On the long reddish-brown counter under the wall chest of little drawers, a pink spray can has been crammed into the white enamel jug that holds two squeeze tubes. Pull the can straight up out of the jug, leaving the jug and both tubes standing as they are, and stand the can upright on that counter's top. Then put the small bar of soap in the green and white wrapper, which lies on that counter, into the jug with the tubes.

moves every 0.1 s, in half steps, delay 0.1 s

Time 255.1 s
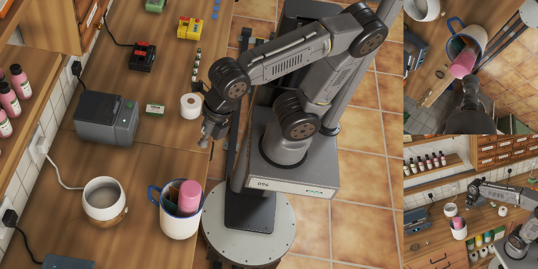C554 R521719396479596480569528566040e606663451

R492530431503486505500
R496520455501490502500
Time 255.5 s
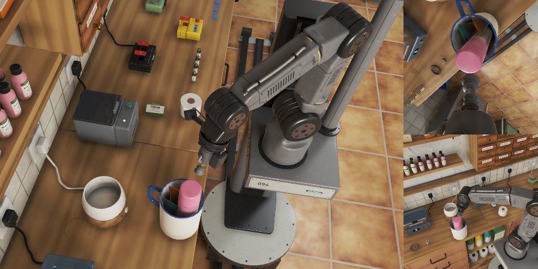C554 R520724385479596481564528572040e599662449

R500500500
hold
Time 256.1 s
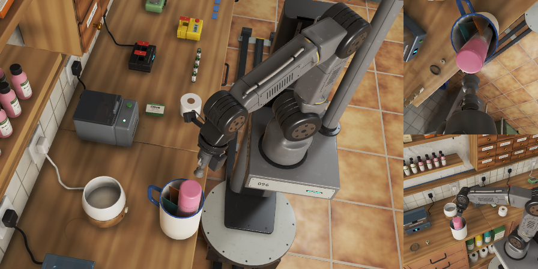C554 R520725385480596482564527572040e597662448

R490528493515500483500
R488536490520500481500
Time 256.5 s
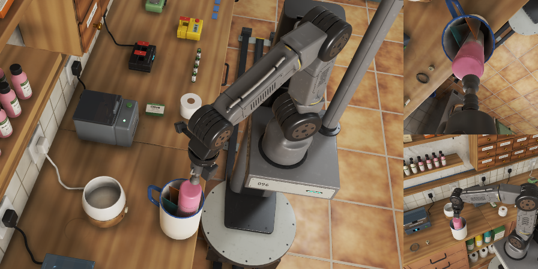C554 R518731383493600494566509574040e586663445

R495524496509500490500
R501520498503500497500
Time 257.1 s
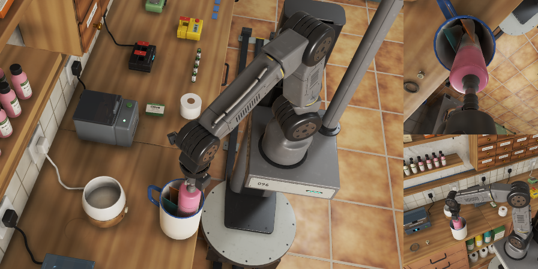C554 R517737382500600500567500575000e576664441

R500504500
hold
R500498500
R500488500
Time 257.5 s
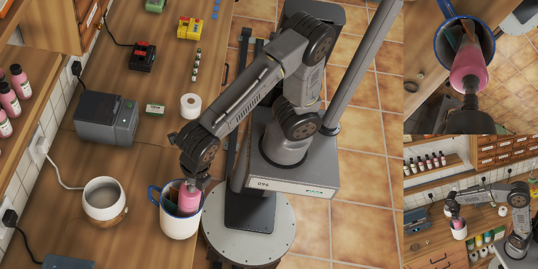C554 R517738382500600500567500575000e576664441

R500468500
R500448500
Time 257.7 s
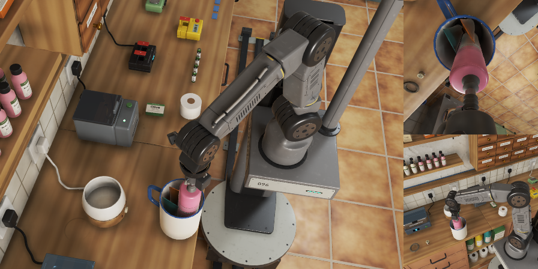C554 R517737382500600500567500575000e577664441

R501430498
R501416498
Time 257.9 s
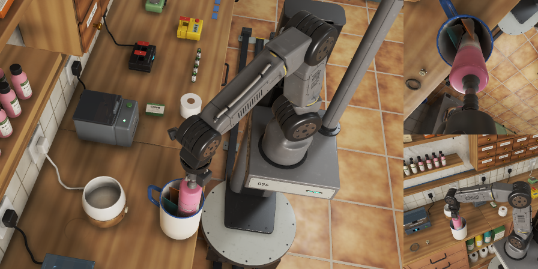C554 R517731382500600500567500575000e578664442

R498406499
R498404499
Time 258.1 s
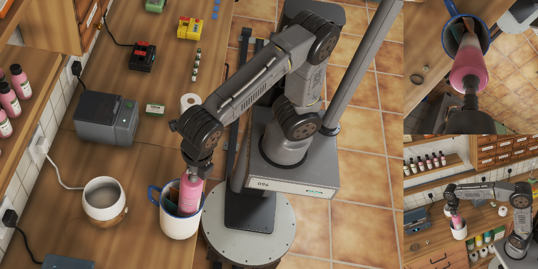C554 R517719382500600500567500575000e580664442

R498410499
R499420502
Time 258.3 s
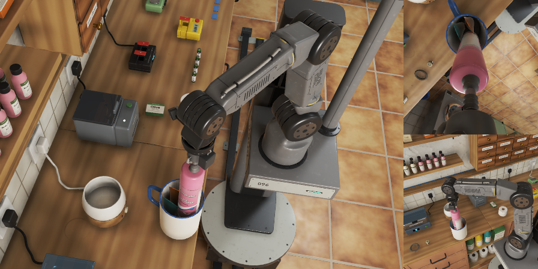C554 R517711382500600500567500575000e580664442

R501438502
R502460501
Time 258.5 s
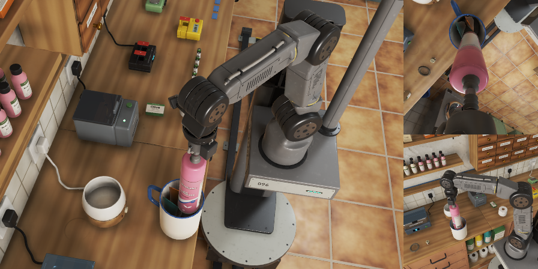C554 R517702382500600500567500575000e579664442

R500480500
hold
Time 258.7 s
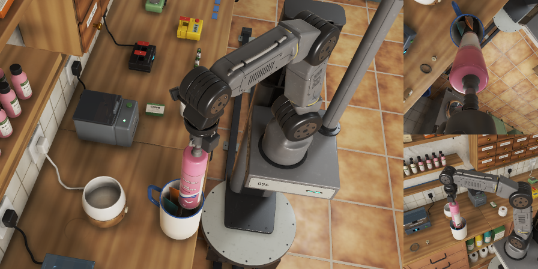C554 R517697382500600500567500575000e579664442

hold
hold
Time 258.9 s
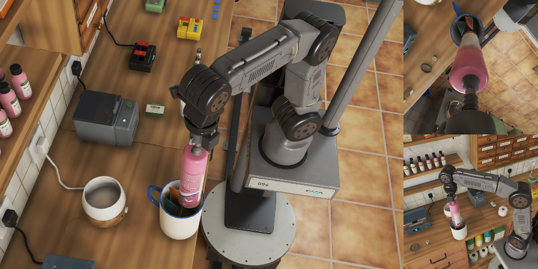C554 R517696382500600500567500575000e578664441

R490500507
R478500519e488502507
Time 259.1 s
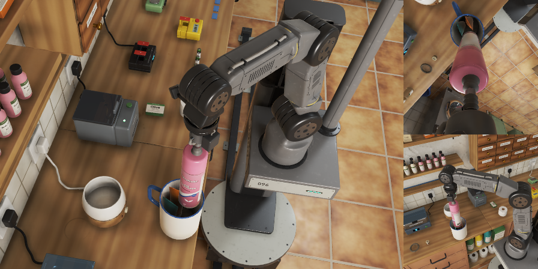C554 R517696382500600500567500575000e578664441

R459496536
R444492551
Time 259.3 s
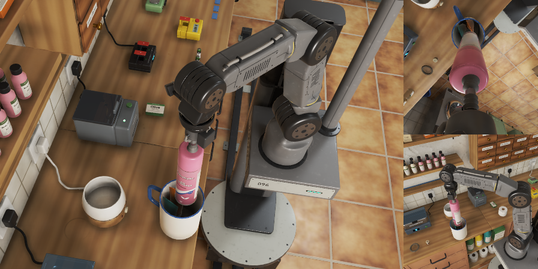C554 R513696385500600500567500575000e577664442

R435494561
R431498568
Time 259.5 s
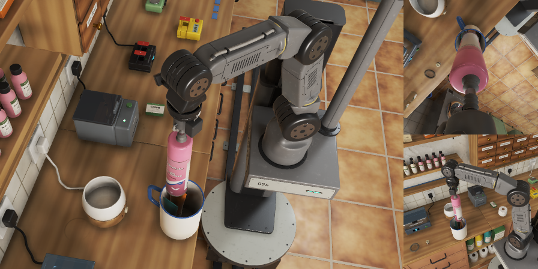C554 R507695391500600500567500575000e575665443

R431512570
R433526569
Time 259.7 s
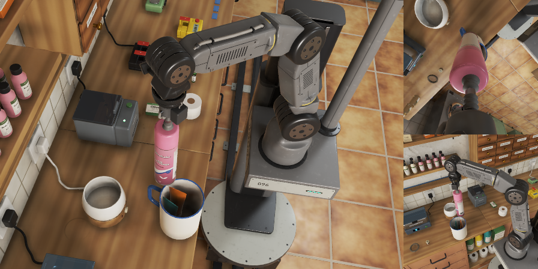C554 R499696399500600500567500575000e572665444

R439544564
R442558559
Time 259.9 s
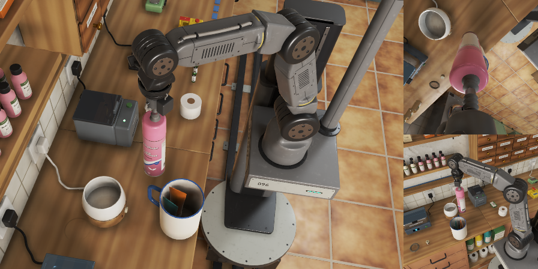C554 R490701408500600500567500575000e567667445

R446568553
R451574549
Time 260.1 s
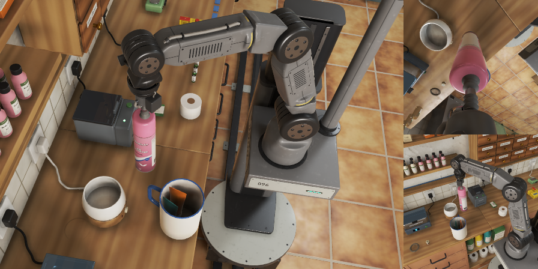C554 R483709414500600500567500575000e564668447

R454576545
R455576541e464514517
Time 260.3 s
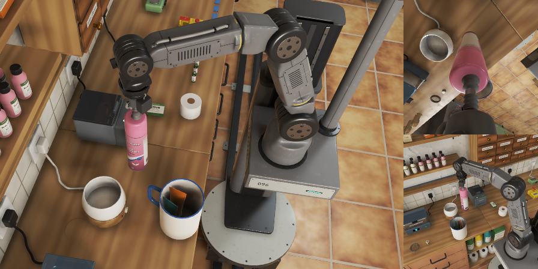C554 R479715418500600500567500575000e562668447

R453576541
R458572540
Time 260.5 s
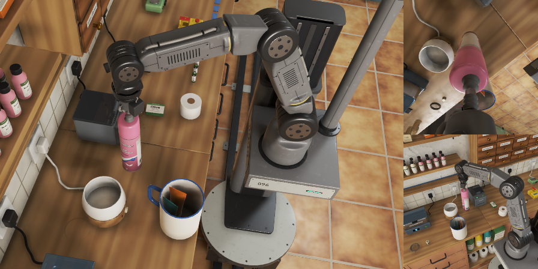C554 R474724423500600500567500575000e558670449

R474560526
R488548513
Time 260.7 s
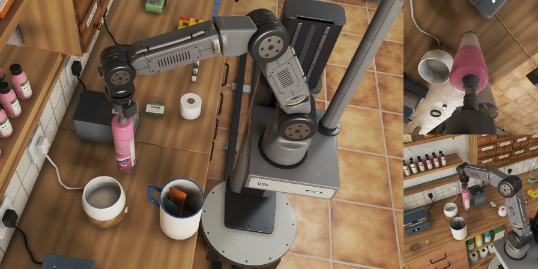C554 R470732427500600500567500575000e554672450

R496534505
R499520502500500500530
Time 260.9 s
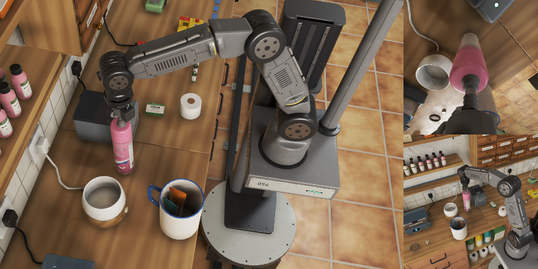C554 R469737428500600500567500575000e552673451

R502510499
hold
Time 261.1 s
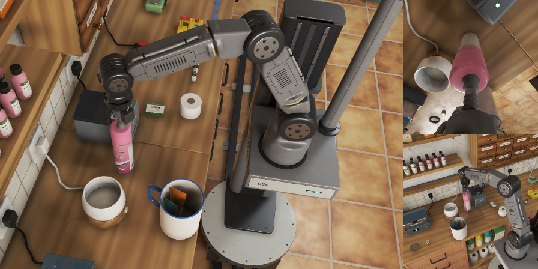C554 R469738428500600500567500575000e552673451

hold
R500500500
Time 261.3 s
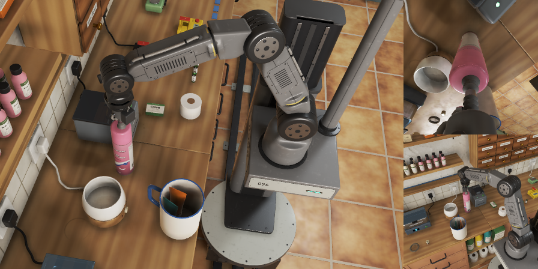C554 R469739428500600500567500575040e552673451

hold
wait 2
R499486502
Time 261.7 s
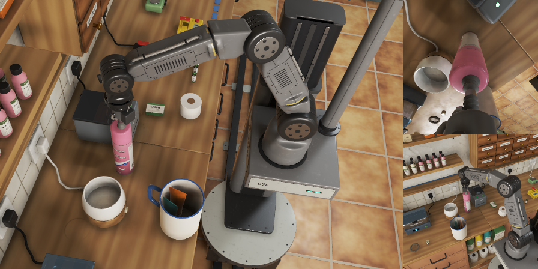C554 R469739428500600500567500575040e552673451

R502472507499498502500
R515468529502492507500
